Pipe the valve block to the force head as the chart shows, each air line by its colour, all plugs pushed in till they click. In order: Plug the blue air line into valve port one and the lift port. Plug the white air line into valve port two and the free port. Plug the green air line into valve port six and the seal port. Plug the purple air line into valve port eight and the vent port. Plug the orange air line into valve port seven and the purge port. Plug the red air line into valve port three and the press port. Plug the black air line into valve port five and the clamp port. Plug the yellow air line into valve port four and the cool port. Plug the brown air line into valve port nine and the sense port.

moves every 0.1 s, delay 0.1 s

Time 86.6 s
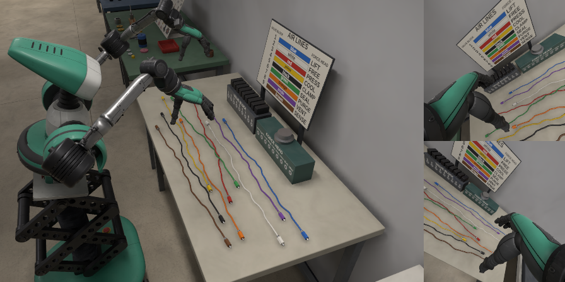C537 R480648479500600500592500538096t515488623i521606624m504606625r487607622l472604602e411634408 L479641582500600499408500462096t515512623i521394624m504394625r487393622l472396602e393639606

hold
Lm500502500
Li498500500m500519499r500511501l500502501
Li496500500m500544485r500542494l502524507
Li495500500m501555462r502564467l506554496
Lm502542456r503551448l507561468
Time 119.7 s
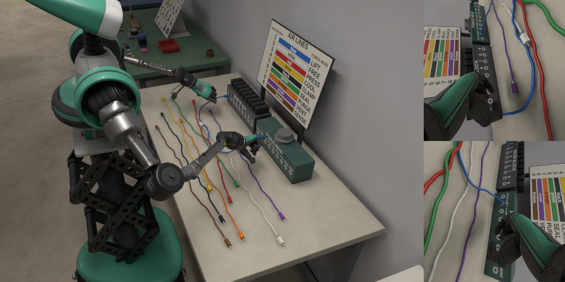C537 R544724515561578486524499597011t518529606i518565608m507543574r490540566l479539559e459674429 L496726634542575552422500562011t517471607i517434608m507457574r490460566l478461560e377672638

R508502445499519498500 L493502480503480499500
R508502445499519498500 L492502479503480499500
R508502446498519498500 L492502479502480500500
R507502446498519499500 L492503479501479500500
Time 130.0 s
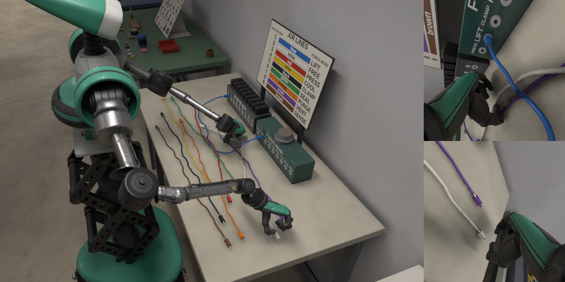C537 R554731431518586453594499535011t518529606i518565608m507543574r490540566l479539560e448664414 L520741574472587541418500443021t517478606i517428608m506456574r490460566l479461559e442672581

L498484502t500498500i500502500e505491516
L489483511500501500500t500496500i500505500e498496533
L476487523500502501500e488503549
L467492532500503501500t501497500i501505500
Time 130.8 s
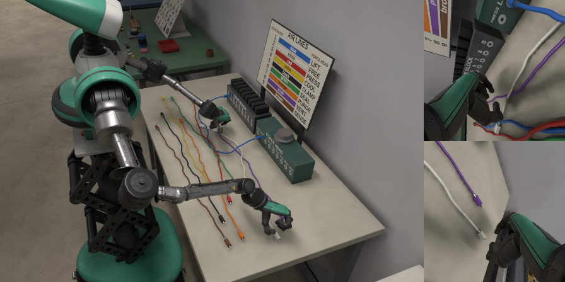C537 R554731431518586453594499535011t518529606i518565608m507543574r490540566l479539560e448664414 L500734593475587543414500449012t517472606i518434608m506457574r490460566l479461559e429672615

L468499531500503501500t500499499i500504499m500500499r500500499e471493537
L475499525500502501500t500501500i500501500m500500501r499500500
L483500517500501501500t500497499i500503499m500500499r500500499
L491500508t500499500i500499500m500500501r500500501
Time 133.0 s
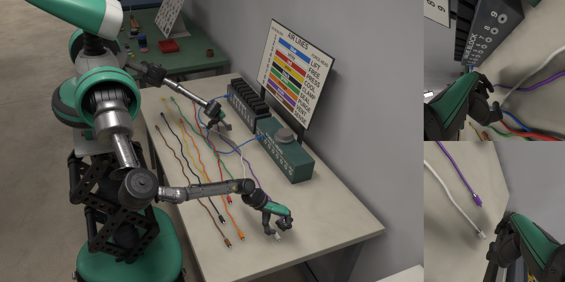C537 R554731431518586453594499535011t518529606i518565608m507543574r490540566l479539560e448664414 L497737593460586530439500420011t517471606i517435607m506457574r490460565l479461559e433676605

L500517500t500501500i500501500
L500510500t500497499i500504499m500500498r500499499l500499499
Lt501500500i500500501m500499500r500499500l501500500
Lt501497499i501503499m500500499r500500499l501500499
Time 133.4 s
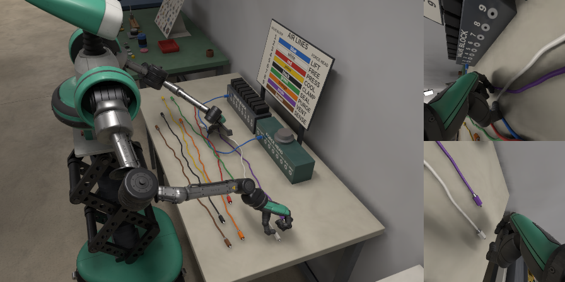C537 R554731431518586453594499535011t518529606i518565608m507543574r490540566l479539560e448664414 L498742593461587530440501420010t517471606i518435607m506457573r490460565l478461559e433676603

Lt501500501i500499501m500500501r500500501l500500501
Lt500498500i500502500r500501500l500500499
Lt501496499i501504499m500500498r500500498l500500498
Lt501496501i501504501m500500501r500500501l500500501
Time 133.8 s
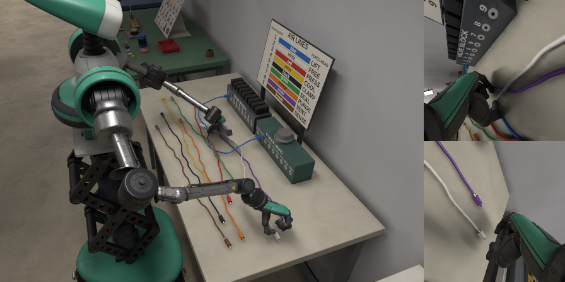C537 R554731431518586453594499535011t518529606i518565608m507543574r490540566l479539560e448664414 L498742593461587530440501420009t517470606i518435607m506457574r490460566l479461559e433676603

Lm500500501r500500501l500500501
Lt501497501i500499501
Lt500498500i500499500
Lt500498500
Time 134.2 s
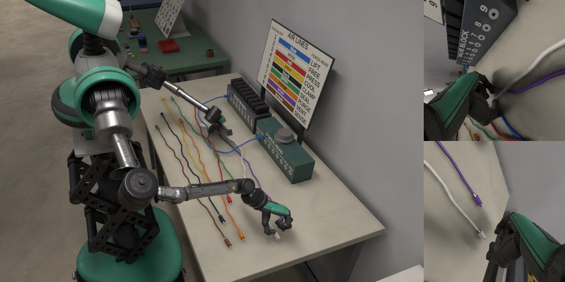C537 R554731431518586453594499535011t518529606i518565608m507543574r490540566l479539560e448664414 L498742593461587530440501420006t517467606i518436608m506457574r490460566l479461559e433676603

Lt500498500
hold
Lt501498500
hold
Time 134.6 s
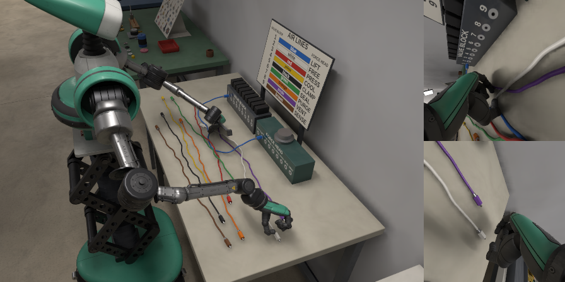C537 R554731431518586453594499535011t518529606i518565608m507543574r490540566l479539560e448664414 L498742592461587530440501420005t517465606i517435608m506457574r490460566l479461559e433676603

hold
hold
Lt501502500i500502500
Lt501499498i501505498m500500498r500500498l500500498
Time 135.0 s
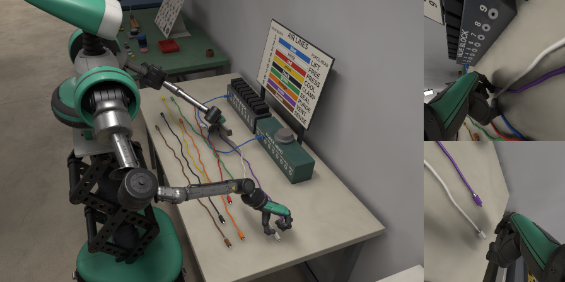C537 R554731431518586453594499535011t518529606i518565608m507543574r490540566l479539560e448664414 L498742592461587530440501420004t517465606i517435608m506457574r490460566l479461559e433676603

Lt501495497i501508497m500500497r500500497l501500497
Lt501494497m500500497r500500497
Lt501495498m500500497r500500497l501499497
Lt500504503i499498502m500500503r500500503l500500503
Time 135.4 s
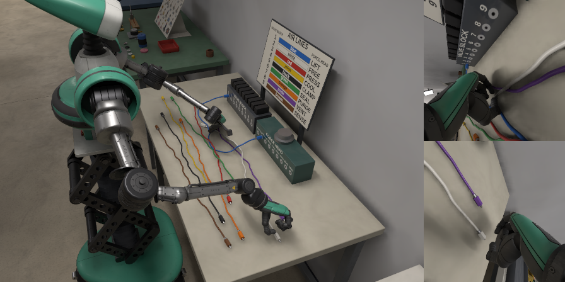C537 R554731431518586453594499535011t518529606i518565608m507543574r490540566l479539560e448664414 L498742593461587531440501420000t517462604i518439606m507457571r490460563l479461557e433676603

Lt500502503
Lt500501503
Lt501498501i500498501
Lt501497500
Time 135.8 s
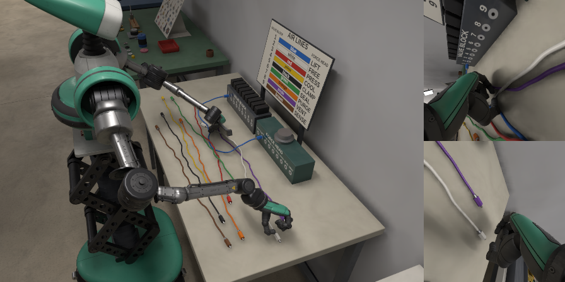C537 R554731431518586453594499535011t518529606i518565608m507543574r490540566l479539560e448664414 L498742592461587531440501420001t517463606i518437607m507457574r490460566l479461560e433676603

hold
Lt500499500
hold
hold
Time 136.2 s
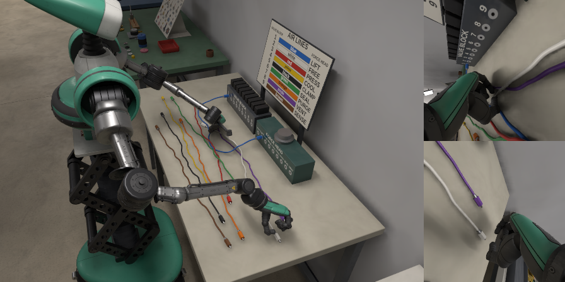C537 R554731431518586453594499535011t518529606i518565608m507543574r490540566l479539560e448664414 L498742592461587531440501420000t517461606i518436607m507457574r490460566l479461560e433676603

hold
Lt500503500i500501500
Lt501500498i501504499m500500498r500499498l500500498
Lt501496497i501507498m500500497r500500497
Lt501495497i501507497m500500497l501500497
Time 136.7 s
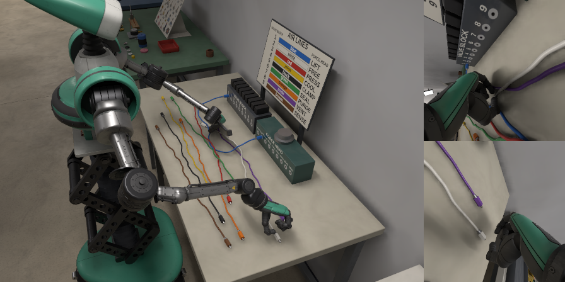C537 R554731431518586453594499535011t518529606i518565608m507543574r490540566l479539560e448664414 L498742593461587531440501420000t517461605i518438607m507457573r490460565l479461558e433676603

Lt500499502i499499501m500500502r500500501l500500501
Li499497502
hold
Lt500499501
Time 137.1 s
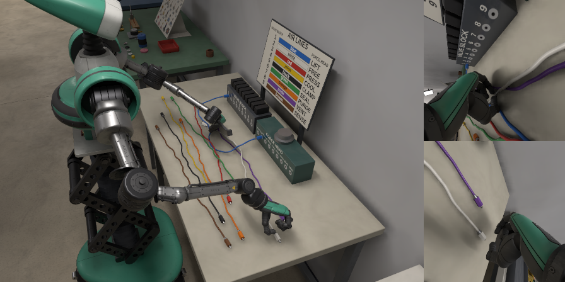C537 R554731431518586453594499535011t518529606i518565608m507543574r490540566l479539560e448664414 L498742592461587531440501420000t517460606i518438607m507457574r490460566l478461559e433676603

L501500501500500500500t501497501i500499501
hold
L500501501t500497500
Lt500497500
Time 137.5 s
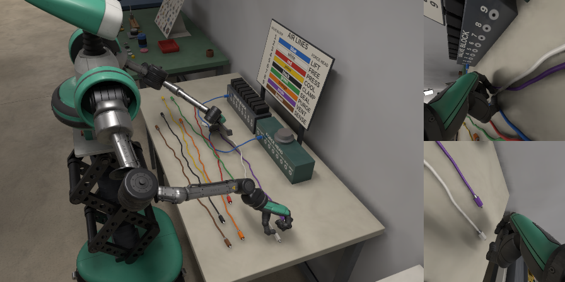C537 R554731431518586453594499535011t518529606i518565608m507543574r490540566l479539560e448664414 L498742592461587531440502420000t517457607i518437608m507457574r490460566l478461559e433676603

Lt500497500
Lt500496500
Lt500499498i500502499m500500499
Lt501500500i500501500m499500500
